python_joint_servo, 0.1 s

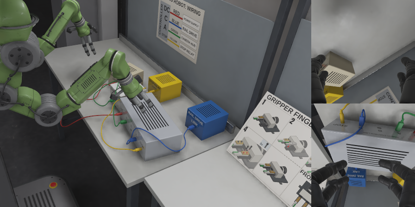R joints 12 -31 71 92 48 -130 -55, 492 -282 1002, 46 -9 -88, 1 100 -9, 60, tips 18 -38 139, 18 38 139, -18 38 139, -18 -38 138. L joints 20 -21 73 79 47 -128 -94, 525 350 1018, 47 14 -87, 42 83 36, 126, tips 18 83 141, 18 -83 141, -18 -83 141, -18 83 141. Torso joints 710. Base. Camera -34 -1147 1726, 46 68 -57, 85 -52 7
right.servo_j([0.211, -0.544, 1.245, 1.600, 0.835, -2.275, -0.964])
right.gripper.move(0.060)
right.move_thumb(0.018, -0.038, 0.139)
right.move_index(0.018, 0.038, 0.139)
right.move_middle(-0.018, 0.038, 0.139)
right.move_ring(-0.018, -0.038, 0.138)
left.servo_j([0.341, -0.369, 1.278, 1.385, 0.818, -2.233, -1.640])
left.gripper.move(0.126)
left.move_thumb(0.018, 0.083, 0.141)
left.move_index(0.018, -0.083, 0.141)
left.move_middle(-0.018, -0.083, 0.141)
left.move_ring(-0.018, 0.083, 0.141)
torso.move(0.710)
base.move(0.000, 0.000, 0.000)

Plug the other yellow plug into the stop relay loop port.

finish()
